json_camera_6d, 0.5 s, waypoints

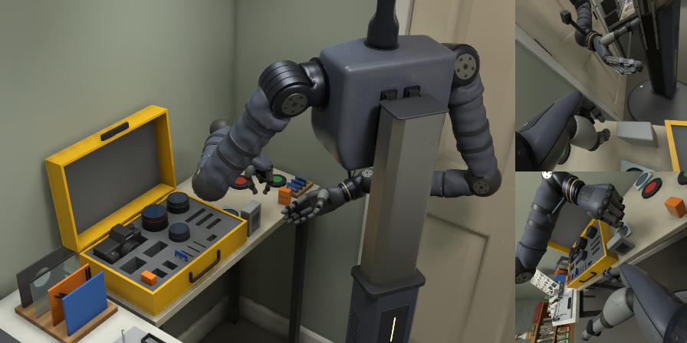R 120 114 1960, -62 48 -63, -69 7 73, 96, tips 15 -12 123, 21 106 124, 4 106 125, -13 107 122, -28 104 102. L 7 57 2126, 3 88 46, -100 1 4, 5, tips 15 -32 124, 15 -61 125, 7 -44 74, -10 -41 66, -21 -39 59. Base. Camera 1290, 3 -85 -53
{"right": {"position": [0.120, 0.114, 1.960], "rotation": [-0.389, -0.877, -0.282, -0.685, 0.071, 0.725], "gripper": 0.096, "thumb": [0.015, -0.012, 0.123], "index": [0.021, 0.106, 0.124], "middle": [0.004, 0.106, 0.125], "ring": [-0.013, 0.107, 0.122], "little": [-0.028, 0.104, 0.102]}, "left": {"position": [0.007, 0.057, 2.126], "rotation": [-0.033, 0.465, -0.884, -0.999, 0.014, 0.045], "gripper": 0.005, "thumb": [0.015, -0.032, 0.124], "index": [0.015, -0.061, 0.125], "middle": [0.007, -0.044, 0.074], "ring": [-0.010, -0.041, 0.066], "little": [-0.021, -0.039, 0.059]}, "base": [0.000, 0.000, 0.000]}

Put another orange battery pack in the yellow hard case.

{"right": {"position": [0.119, 0.114, 1.960], "rotation": [-0.389, -0.877, -0.282, -0.685, 0.071, 0.725], "gripper": 0.096, "thumb": [0.015, -0.012, 0.123], "index": [0.021, 0.106, 0.124], "middle": [0.004, 0.106, 0.125], "ring": [-0.013, 0.107, 0.122], "little": [-0.028, 0.104, 0.102]}, "left": {"position": [0.089, 0.016, 2.224], "rotation": [-0.419, 0.461, -0.782, -0.908, -0.242, 0.343], "gripper": 0.006, "thumb": [0.015, -0.032, 0.124], "index": [0.015, -0.061, 0.125], "middle": [0.007, -0.044, 0.074], "ring": [-0.010, -0.041, 0.065], "little": [-0.022, -0.039, 0.058]}, "base": [0.000, 0.000, 0.000]}
